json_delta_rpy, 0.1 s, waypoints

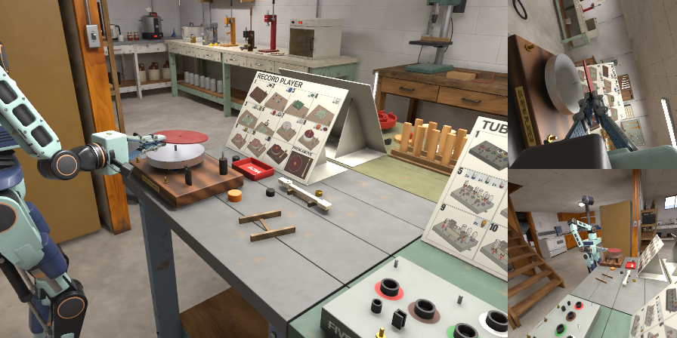R 365 -311 142, 95 30 -9, 9 2 100, 3. Base. Camera -22 -1247 487, 56 72 -40, 79 -61 0

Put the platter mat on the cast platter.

{"arm": {"position": {"x": -1.4, "y": 24.2, "z": -17.0}, "rotation": {"roll": -0.1, "pitch": -0.2, "yaw": 0.8}, "grip": 0.03}, "base": {"forward": -0.3, "left": -0.3, "turn_left": 0.0}}
